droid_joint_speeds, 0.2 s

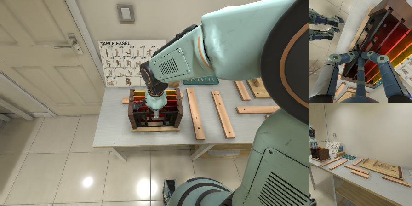R joints -33 14 119 -7 41 35, 345 221 212, 3 -1 -100, 100 7 3, 8, tips 0 -15 146, 9 6 146, -8 7 146. Torso joints 302. Base. Camera 41 214 742, 54 2 -84, 5 -100 0

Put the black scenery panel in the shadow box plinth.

[0.08, -0.20, -0.24, 0.09, 0.46, -0.09, 0.83, 0.000, -0.036, 0.000, 0.040, 0.022, -0.001, -0.036, 0.017, -0.001, 0.000, 0.000, 0.000, 0.00]
